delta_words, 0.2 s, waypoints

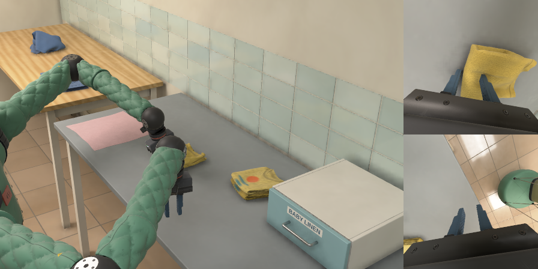R -79 879 1226, 1 100 0, -95 1 -32, 28. L -134 997 1742, 22 96 15, 80 -26 54, 43. Base. Camera 1020, 0 45 89, 100 -1 0

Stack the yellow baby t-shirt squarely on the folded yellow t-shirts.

R right 0 L right 1 down 2 B500500500
